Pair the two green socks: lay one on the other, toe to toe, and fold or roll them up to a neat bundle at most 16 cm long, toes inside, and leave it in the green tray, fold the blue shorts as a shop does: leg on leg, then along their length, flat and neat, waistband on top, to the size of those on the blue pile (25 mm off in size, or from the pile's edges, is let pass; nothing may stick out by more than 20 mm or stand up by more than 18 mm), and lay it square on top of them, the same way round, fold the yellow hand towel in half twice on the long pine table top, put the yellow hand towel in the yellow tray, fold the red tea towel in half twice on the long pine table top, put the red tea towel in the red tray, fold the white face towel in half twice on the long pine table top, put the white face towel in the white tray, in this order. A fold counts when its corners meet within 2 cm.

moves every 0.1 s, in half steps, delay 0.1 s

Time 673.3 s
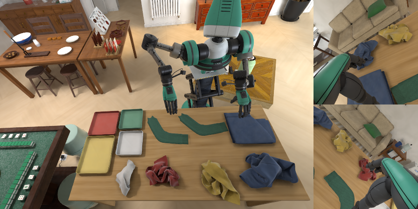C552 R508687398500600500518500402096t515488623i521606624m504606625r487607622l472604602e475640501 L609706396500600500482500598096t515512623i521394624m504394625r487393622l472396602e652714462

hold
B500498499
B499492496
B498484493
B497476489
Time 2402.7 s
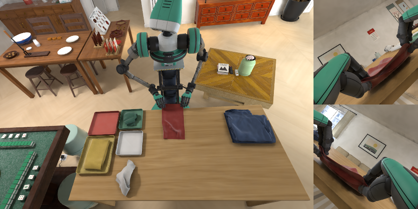C552 R492764454532565431527424441000t517534624i520549625m505546625r488547622l473549609e401719538 L531764454466565432529576558000t513466624i518451625m503454625r488453622l472451609e592729572

R500436472508502504500e484480480 L498436473507498495500
R500432470508502504500e484478474 L498434471507498495500
R500434470508502504500e485480471 L498432471507498495500
R500436472508502504500 L498434473507498495500
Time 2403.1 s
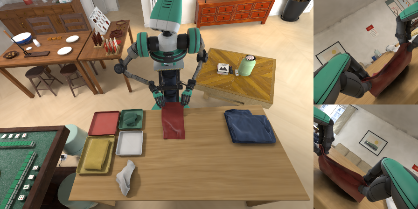C552 R492751448529570435528429436000t517534624i520549625m505546625r488547622l473549609e398715534 L530751448469570436530572563000t513466624i518451625m503454625r488453622l472451609e592730569

R501436474508502504500 L499436475507498497500
R501434474508502504500t500518494i499488495m500495498 L499436475507498497500t503486496i502510496m501504498
R501434474508502504500t499512496i500491496m500497498 L499436475509498497500t503488497i502509497m501503498
R500436472508502505500t499509497i500492497m499498499 L498434473509498495500t502491498i502507498m501502499
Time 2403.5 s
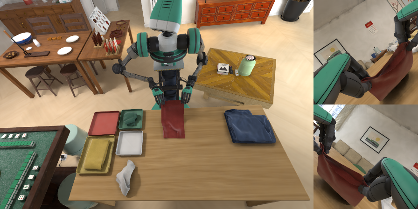C552 R492738443526574438529433431000t517534624i520549625m505546625r488547622l473549609e396711528 L530738443471574439531567567000t514466624i519451625m503454625r488453622l472451609e590733562

R500436472508500505500 L500434470507498495500
R500436472508500504500i499492497e498470456 L500436470507498497500
R500434472508502504500 L500438470509498497500
R500434472510502503500t499511497 L500436472509498497500
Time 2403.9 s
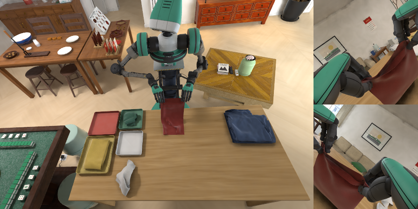C552 R492724437523579443530438427000t517533624i521549625m504546625r488547622l473549609e395706519 L530724437474579444532562572000t515467624i521451625m504453626r488453622l472451609e589737549

R501434474510502503500t499510497 L499436475507498497500
R502436476508502504500t499511497m501498499 L499434475507498495500
R500436477508502504500t499510497 L498434477507498495500
R500434477508502504500 L499436479507498497500
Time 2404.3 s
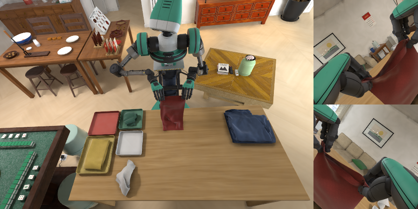C552 R492711431521583448530444423000t517533624i521549625m504546625r488547622l473549609e397701510 L530711431478582448533557576000t515467624i521452625m504453626r488453622l472451609e586737532

R499434479508502504500e511468460 L499436481507498497500
R500434483508502504500 L499434481507498497500
R501434485508502504500 L500432483507498497500
R501434485507502502500 L501432485507498497500
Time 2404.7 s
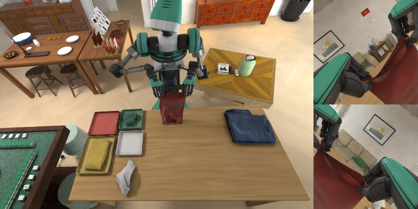C552 R492697427518586453531449419000t517533624i521549625m504546625r488547622l473549609e399695501 L529697427480586453533551579000t515467624i521452625m504453626r488453622l472451609e583733514

R501432487507502502500 L501432485507498497500
R501434487507502502500 L501434487507498497500
R500440489505502502500 L500442489506498498500
R499450492503502503500 L500452494503498497500
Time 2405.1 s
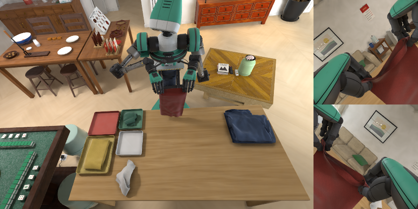C552 R492683424516589457530454416000t517533624i521549625m504546625r488547622l473549609e404690493 L529684424483589457532546583000t515467624i521452625m504453626r488453622l472451609e579724497

R500466496503502501500 L499466496503498497500
R499480498503502501500 L499478498
R500490500 L500488500
hold
